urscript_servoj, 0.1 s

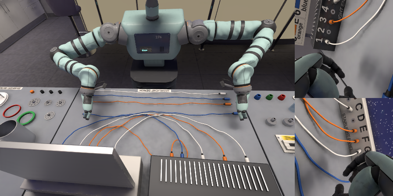R joints 44 75 -39 129 66 -96 68, 484 -304 56, 12 -40 -91, 96 27 1, 10, tips 14 23 90, 14 56 92, 5 37 62. L joints 13 96 -16 126 65 -68 53, 450 427 56, 7 42 -90, -98 22 3, 11, tips 14 -22 90, 15 -56 91, 5 -37 62. Torso joints 214. Base. Camera 857 60 634, -65 -10 -75, -8 99 -6
servoj([0.7757, 1.3105, -0.6724, 2.2596, 1.1550, -1.6814, 1.1893]) # right
rq_move(222) # right
set_thumb([0.014, 0.023, 0.090]) # right
set_index([0.014, 0.056, 0.092]) # right
set_middle([0.005, 0.037, 0.062]) # right
servoj([0.2330, 1.6754, -0.2707, 2.1972, 1.1291, -1.1926, 0.9253]) # left
rq_move(219) # left
set_thumb([0.014, -0.022, 0.090]) # left
set_index([0.015, -0.056, 0.091]) # left
set_middle([0.005, -0.037, 0.062]) # left
set_torso([0.214])
set_base([0.000, 0.000, 0.0000])

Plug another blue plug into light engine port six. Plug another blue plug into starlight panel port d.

servoj([0.7344, 1.3392, -0.6761, 2.2932, 1.1454, -1.7424, 1.3121]) # right
rq_move(220) # right
servoj([0.1683, 1.7002, -0.2572, 2.2482, 1.0764, -1.2537, 1.1049]) # left
rq_move(218) # left
set_base([0.000, 0.000, 0.0001])
